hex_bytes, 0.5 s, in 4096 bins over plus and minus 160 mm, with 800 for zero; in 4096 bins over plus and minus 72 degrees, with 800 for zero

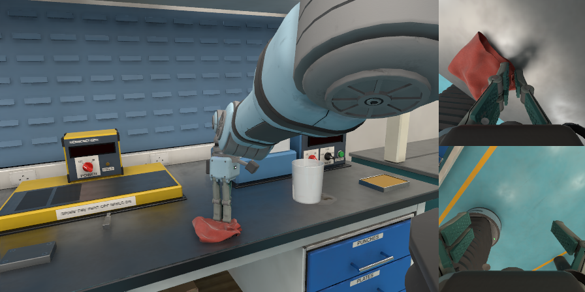R 833 198 411, 0 100 0, 93 0 -37, 120. L -1 318 661, -7 99 -15, 40 16 90, 9. Camera 339, -1 21 98, 100 4 0

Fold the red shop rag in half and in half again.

8008008008008008000007FF7C780F805801801F36
